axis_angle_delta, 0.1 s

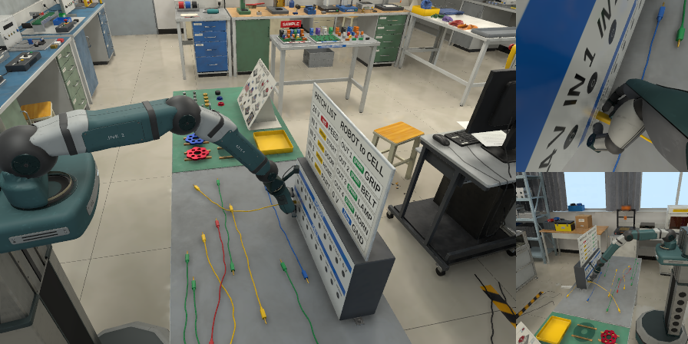R 770 154 69, 57 61 -55, -2 -66 -75, 15, tips 17 26 106, 17 68 108, 7 44 73. Base. Camera 354 -718 889, 24 78 -58, 96 -29 1

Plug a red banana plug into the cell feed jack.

position: -1.7 -0.3 1.5; rotation: 0.15 -0.94 0.30 1.7; gripper: 1.4; thumb: 0.0 0.0 0.0; index: 0.0 -0.1 0.0; middle: 0.0 0.0 0.1
base: 0.0 0.0 0.0
